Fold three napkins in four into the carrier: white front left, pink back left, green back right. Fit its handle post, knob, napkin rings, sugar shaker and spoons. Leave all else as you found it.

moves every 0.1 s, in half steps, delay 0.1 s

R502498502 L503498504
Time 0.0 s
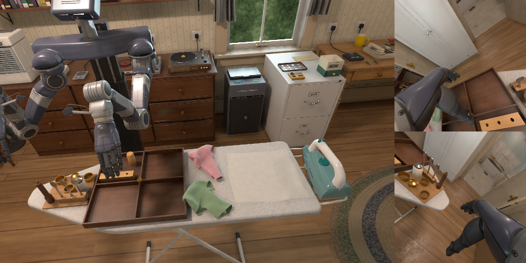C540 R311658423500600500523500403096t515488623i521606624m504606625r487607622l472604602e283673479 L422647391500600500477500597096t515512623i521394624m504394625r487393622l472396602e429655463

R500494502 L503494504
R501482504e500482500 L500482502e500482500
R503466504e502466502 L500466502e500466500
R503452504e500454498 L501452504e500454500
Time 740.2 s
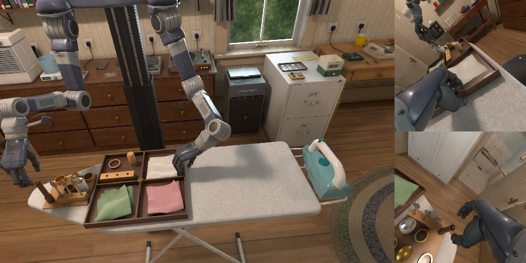C540 R354656385500600500508500400047t515516624i523578625m506578625r490540566l479539560e362638479 L481688421486599499599514507020t515471625i521436626m504436625r487435621l472433609e493635491

hold
hold
hold
R498504502 Lt500495500i500505500m500504500r500504500l500505500
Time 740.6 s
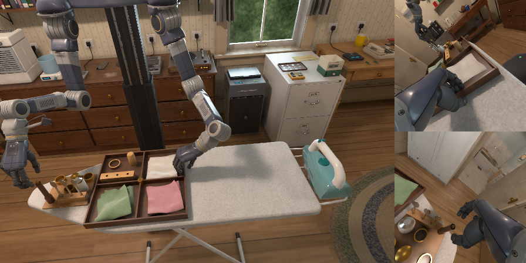C540 R353657385500600500508500400047t515516624i523578625m506579625r490540566l479539560e362638480 L482688421486599499599514508020t515471625i521436626m504436625r487435621l472433609e493635491

R500512502 Lt500494500i500506500m500505500r500505500l500506500
R500518502 Lt500494500i500506500m500505500l500506500
R500522502 Lt500494500i500506500m500505500r500505500l500506500
R498524502 Lt500495500i500506500m500505500r500505500l500506500
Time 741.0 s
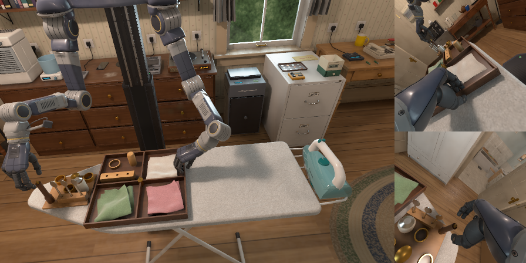C540 R353660385500600500508500400047t515516624i523578625m506579625r490540566l479539560e362639481 L482688421486599499599514508009t515465625i521441626m504440625r487440621l472439609e493635491

R498524502 Lt500495500i500501500m500505500r500505500l500506500
R500526502 Lt500494500i500500499m500500499r500501500l500505500
R501526504 Lt500494498i499506498m500502499r500501500l500505500
R503524504 Lt501487495i499511497m500504498r501502499
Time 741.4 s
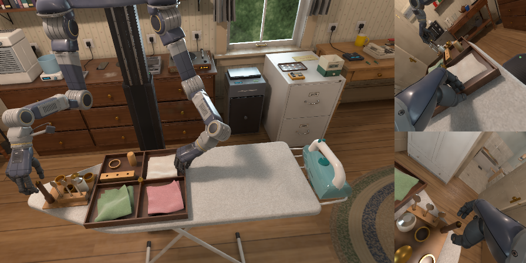C540 R353666385500600500508500400047t515516624i523578625m506579625r490540566l479539560e362639483 L481688421486599499599514507004t515461626i521443626m504443626r487443622l472446610e493635491

R500522502 Lt502480491i499515495m500507497r501504498
R500518502500500498500 Lt502479491l501502499
R500514502 Lt502478490i499514494m500507497r500503499l501503499
Lt502478491i499514495r500502499
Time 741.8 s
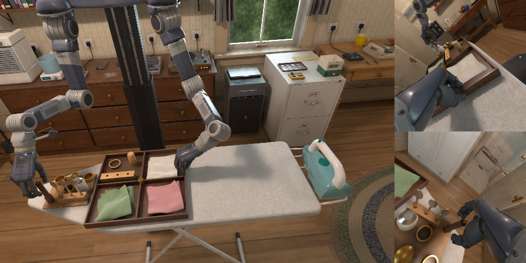C540 R353671385501600500508500400047t515516624i523578625m506579625r490540566l479539560e362640484 L481688421486599498599514507001t515460625i522445626m504444625r488444621l472448610e493635491

Lm501506498l501502499
Li498513495
hold
Rt500504500i500496500m500496500
Rt500505500
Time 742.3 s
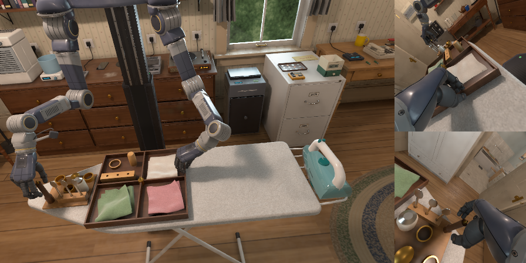C540 R353671385501600500508500400047t515516624i523578625m506579625r490540566l479539560e362640485 L482688421486599499599514507001t515460624i521445626m504444626r487444621l473450609e493635491

Rt500505500i500496500m500496500
Rt500504500i500496500m500496500
Rt500504500i500496500m500496500
Ri500496500m500496500
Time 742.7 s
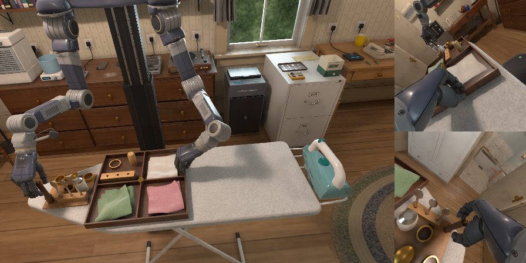C540 R353671385501600500508500400038t515521624i523573625m506574625r490540566l479539560e362640485 L482688421486599499599514507001t515460624i520445626m504444626r487444621l473450609e493635491

Rt500503500i500496500m500496500
Rt500503500i500496500m500496500
Rt500504500i500496500m500496500
Rt500504500i500496500m500496500
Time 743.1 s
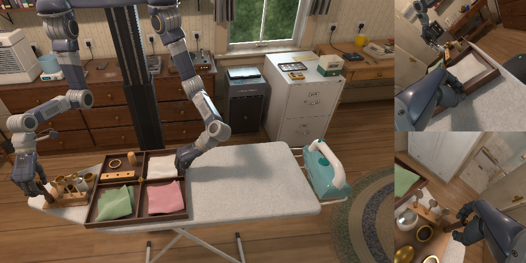C540 R353671385501600500508500400029t515524624i523568625m506569625r490540566l479539560e362640485 L482688421486599499599514507001t515461624i520445626m504444626r487444621l473450609e493635491

Rt500504500i500496500m500496500
Rt500504500i500496500m500496500
Rt500504500i500496500m500496500
Rt500504500i500496500m500496500
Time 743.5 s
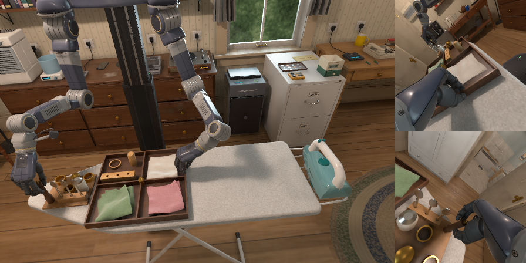C540 R353671385501600500508500400020t515529624i523563625m506564625r490540566l479539560e362640485 L482688421486599499599514507001t515461624i520445626m504444626r487444621l473450609e493635491

Rt500504500i500496500m500496500
Rt499504500i500496500m500496500
Rt499499500i500495500m500500501
Rt500506498i500498499m500498499
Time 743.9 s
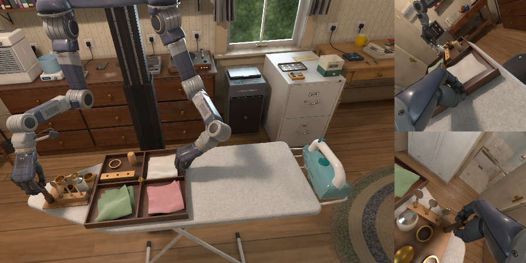C540 R353671385501600500508500400013t515532625i523559625m506560625r490540566l479539560e362640485 L482688421486599499599514507001t515461624i520445626m504444626r487444621l473450609e493635491

Rt502517494i499494497m500493496r500500497l500500498
Rt503526490i498491496m499489494l501500497
Rt502520493i498492497m499491496r500500497
Rm499490496r500500497l501501497
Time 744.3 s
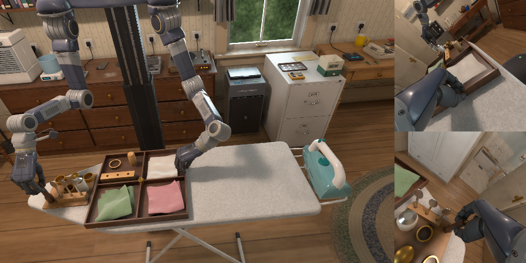C540 R353671385501600500508500400010t515534624i524558625m506560625r490540564l478539558e362640485 L482688421486599499599514507001t515461624i520445626m504444626r487444621l473450609e493635491

Ri498491496r500500497
Rt502519493i499490496m500489495l500500498
Rt502520493r500500497l500500498
Rl500500498
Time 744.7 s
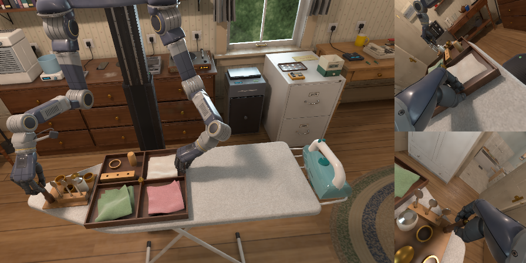C540 R353671385501600500508500400009t515534624i523558625m505559625r490540561l479540555e362640485 L482688421486599499599514507001t515460624i520445626m504444626r487444621l473450609e493635491

Rt502521492r500501497l500501498
Rm500488495l500501498
Rt502522491m500488494r500501498
R500496502i497490496m500487494r500501498l500501498
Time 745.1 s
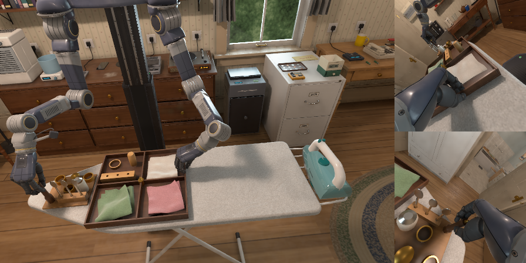C540 R353671385501600500508500400008t516535624i524557624m506560625r490541558l478541553e362640485 L482688421486599499599514507001t515460624i520445626m504444626r487444621l473450609e493635491

R500484502t502523491
R501468504i497489496m499487493r500501499
R500450508500496502500t502524490m499486493r499502499
R501438514500490502500
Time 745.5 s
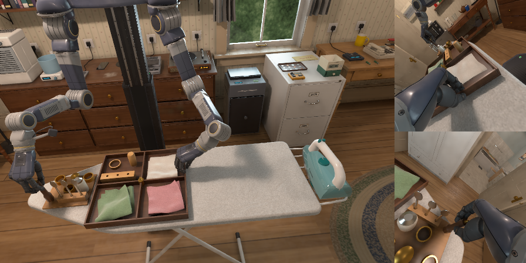C540 R354668385501600500508500400008t516535624i524557625m506560625r490542556l478542551e362640484 L482688421486599499599514507001t515460624i520445626m504444626r487444621l473450609e493635491

R502432528500482500500t503525489 Lt503478491m500506497r500501500
R503432544500478500500
R506440552500478500500
R512452551502476500500
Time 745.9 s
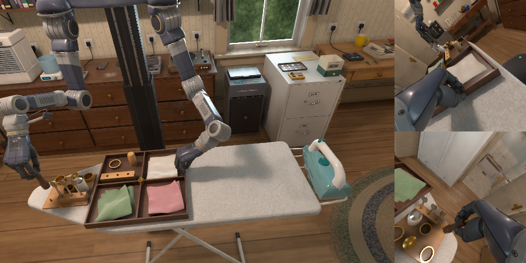C540 R354654391500600499519499402008t516535624i524557625m506560625r489543555l478542551e361639482 L482688421486599499599514507001t515460624i520445626m504445625r487443621l473450609e493635491

R515470536502476500500
R520486518502476498500
R526494509502474498500
R528498507500474500500t501524490i497488495
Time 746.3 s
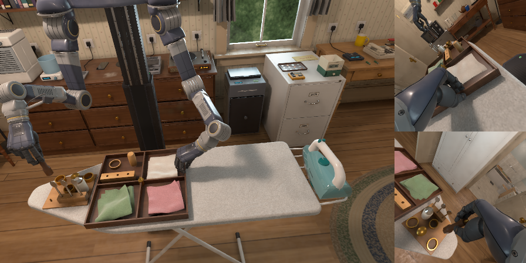C540 R357647399500600500537500407008t516535624i524557625m506560625r489543555l478542551e361639483 L482688421486599499599514507001t515460624i520445626m504445625r487443622l473450609e493635491

R532500506500476500500
R536500507500476500500
R538498507500474500500
R540498504500474500500
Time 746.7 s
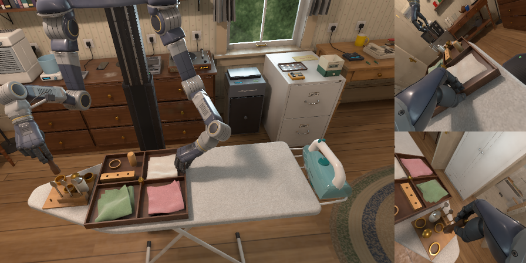C540 R365647400500600500554500416008t516535624i523557625m506560625r489543555l478542551e361639481 L482688421486599499599514507001t515460624i520445626m504445625r487443622l473450609e493635491

R544500504500474498500
R544500506500474498500
R546500505500476500500
R545500503500476500500
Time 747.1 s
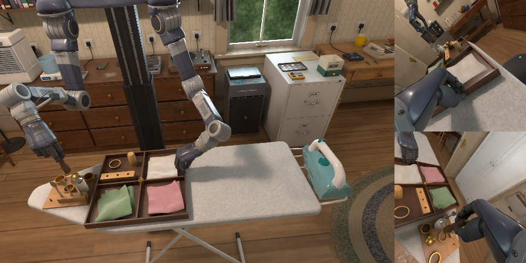C540 R374647401500600500570500428008t516535624i523557625m506560625r489543555l478542551e361638480 L482688421486599499599514507001t515460624i520445626m504445625r487443622l473450609e493635491

R547498503500474500500
R548498505500474500500
R550498504500476498500
R550498504500476498500
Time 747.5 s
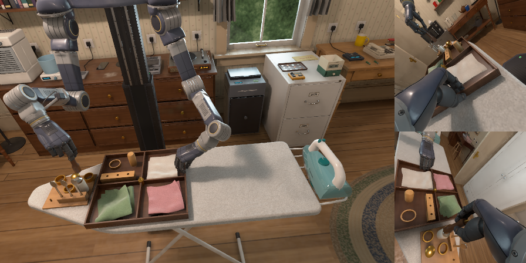C540 R385647401500600500582500443008t516535624i523557625m506560625r489543555l478542551e362637477 L482688421486599499599514507001t515460624i520445626m504445625r487443622l473450609e493635491

R549500502500474500500
R551500502500474500500
R549498502500476500500
R550498504500476500500
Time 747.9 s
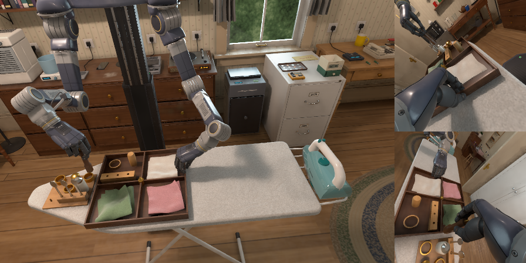C540 R396647401500600500592500460008t516535624i523557625m506560625r489543555l478542551e363636473 L482688421486599499599514507001t515460624i520445626m504445625r487443622l473450609e493635491

R548500505500474498500
R548500505500474498500m499485492
R547500503500476500500
R545502503500476500500
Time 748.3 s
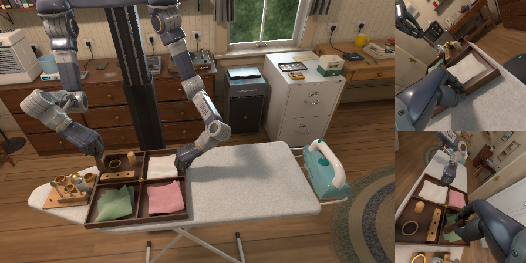C540 R407647402500600500598500479008t516535624i523557625m506559625r489543555l478542551e365633468 L482688421486599499599514507001t515460624i520445626m504445625r487443622l473450609e493635491

R546508505498474498500
R546510505498474498500
R548512505500476500500
R549514502500476500500
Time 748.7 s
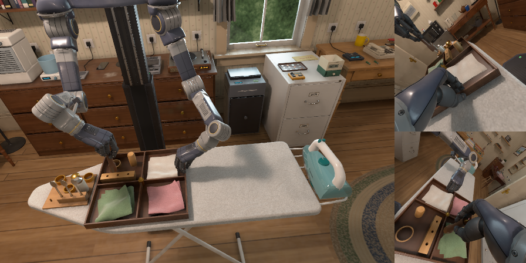C540 R418649402500600500600500498008t516535624i523557625m504559625r489543555l478542551e368631464 L482688421486599499599514507001t515460624i520445626m504444625r487443622l473450609e493635491

R549518502500474498500t500523490
R547520503500474498500
R547520503500476500500
R545520501500476500500
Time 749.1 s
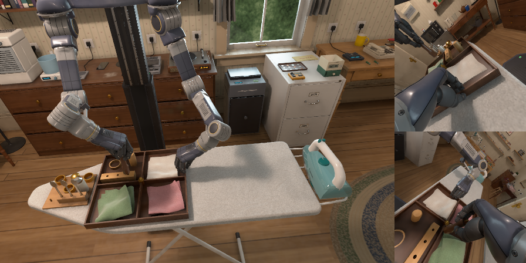C540 R429653403500600501598500518008t516535624i523557625m504559625r489543555l478542551e372627459 L482688421486599499599514507001t515460624i520445626m504444625r487443622l473450609e493635491

R537516503500480498500
R527510503498486498500
R513504504
hold
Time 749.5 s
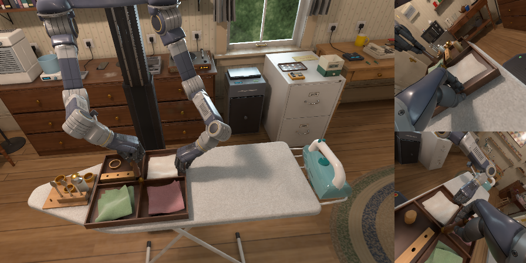C540 R438657403500600500595500533008t516535624i523557625m504559625r489543555l478542551e377623455 L482688421486599499599514507001t515460624i520445626m504444625r487443622l473450609e493635491

R498498502
hold
hold
R498502502
R498506502
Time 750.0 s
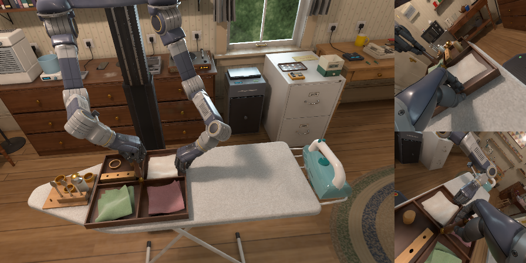C540 R438657403500600500594500533008t516535624i523557625m504559625r489543555l478542551e377623455 L482688421486599499599514507001t515460624i520445626m504444625r487443622l473450609e493635491

R498508502502500500500t499523490m501485492
R498508502502500498500
R498510502502500498500
R497510505502500498500
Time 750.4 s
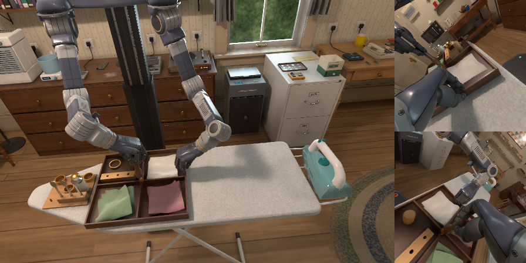C540 R438659403501600501594499533008t515535624i523557625m505559625r489543555l478542551e377623455 L482688421486599499599514507001t515460624i520445626m504444625r487443622l473450609e493635491

R499508504502500498500
R498506502
hold
hold
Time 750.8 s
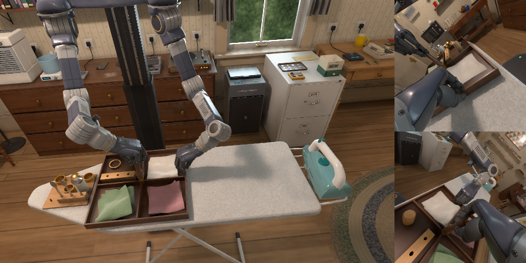C540 R438661403502600502594497533008t514535624i523556624m505559625r489543555l478542551e377624455 L482688421486599499599514507001t515460624i520445626m504444625r487443622l473450609e493635491

hold
R496500503
hold
R496502503
hold
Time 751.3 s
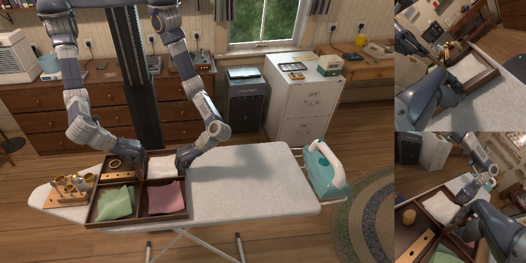C540 R438661403502600502594497533008t514535624i523556624m505559625r489543555l478542551e377624455 L482688421486599499599514507001t515460624i520445626m504444625r487443622l473450609e493635491

R496504501
R498504500
hold
R498500502
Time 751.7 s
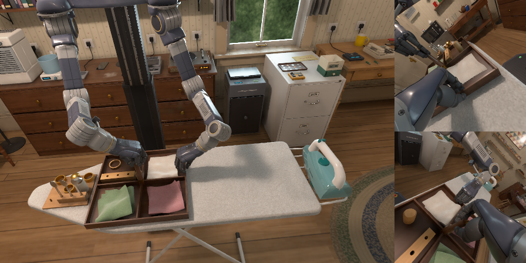C540 R438662403502600502594497533008t514535624i523556624m505559625r489543555l478542551e376624455 L482688421486599499599514507001t515460624i520445626m504444625r487443622l473450609e493635491

hold
Rt502524490
hold
hold
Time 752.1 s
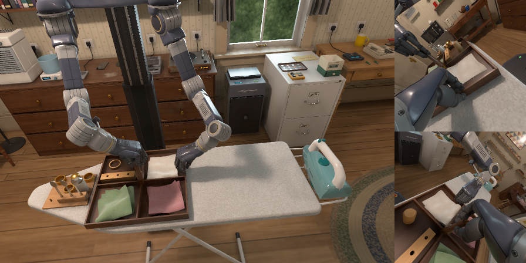C540 R438662403502600502594497533008t514535624i523556624m505559625r489543555l478542551e376624455 L482688421486599499599514507001t515460624i520445626m504444625r487443622l473450609e493635491

hold
R498500502
hold
R498502502
R498502502
R498502502
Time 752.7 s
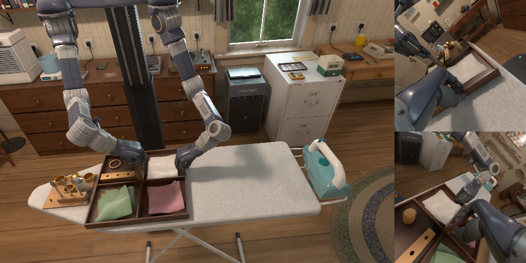C540 R438663403502600502594497533008t514535624i523556624m505559625r489543555l478542551e377624456 L482688421486599499599514507001t515460624i520445626m504444625r487443622l473450609e493635491

R498502502
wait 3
R498500502
hold
R498502502
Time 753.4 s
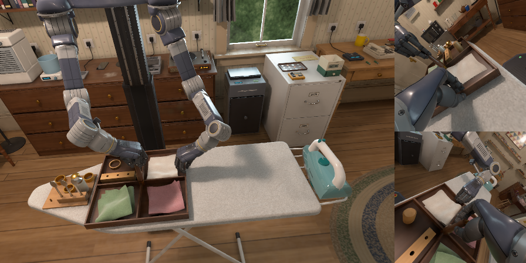C540 R438664403502600502594497533008t514535624i523556624m505559625r489543555l478542551e377624456 L482688421486599499599514507001t515460624i520445626m504444625r487443622l473450609e493635491

hold
R498502502
R498504502
hold
R498504502
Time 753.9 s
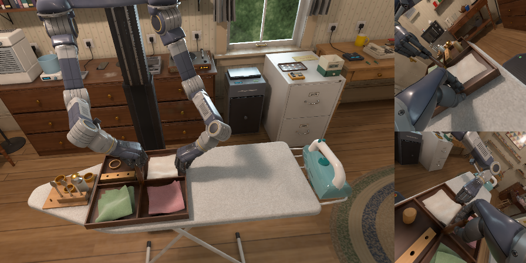C540 R438664403502600502594497533008t514534624i523556624m505559624r489543555l478542551e376624456 L482688421486599499599514507001t515460624i520445626m504445625r487443622l473450609e493635491

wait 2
R498504502500506500500
R498504502500514500500
R498504502500524500500
R500504502500530500500
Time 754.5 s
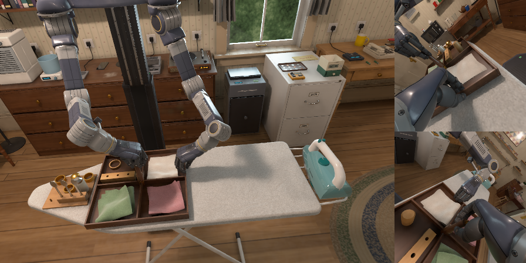C540 R438664403503600502596497526008t514534624i523556624m505559624r489543555l478542551e376625457 L482688421486599499599514507001t515460624i520445626m504445625r487443622l473450609e493635491

R500504502500532500500
R498504502502532500500
R498504502502532500500
R500504502500532500500
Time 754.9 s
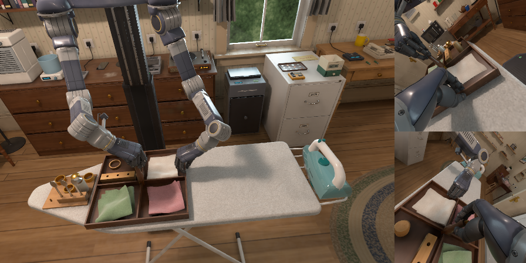C540 R438664403503600502600497503008t514534624i523556624m505559624r489543555l478542551e374629463 L482688421486599499599514507001t515460624i520445626m504445625r487443622l473450609e493635491

R500504502500532500500
R498504502500532500500
R498504502500532500500 Li500513495m500505498r500502499
R500504502500532500500t503525490i498490496
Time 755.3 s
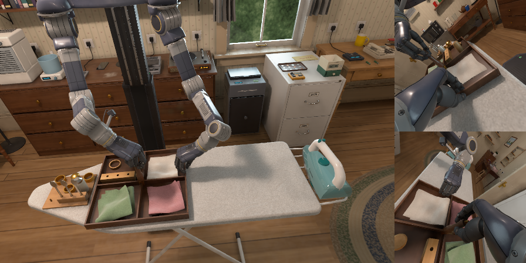C540 R439664403504600501598497479008t514534624i523556624m505559624r489543555l478542551e373633468 L482688421486599499599514507001t515460624i520445626m504445625r487443622l473450609e493635491

R498504500500532500500
R498504500500532500500
R498504502500532500500
R498504500500532500500
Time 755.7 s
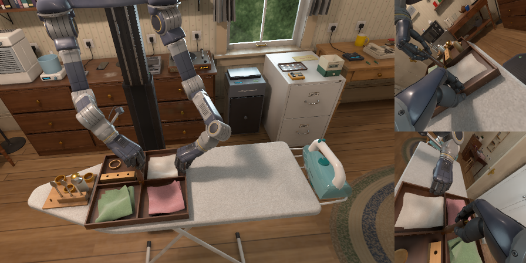C540 R439664403504600500590497456008t515534624i523556624m505559624r489543555l478542551e373636474 L482688421486599499599514508001t515460624i522445626m504444626r487444621l473450609e493635491

R498504500500532500500
R498504500500532500500
R498504500500532500500
R500504500500532500500
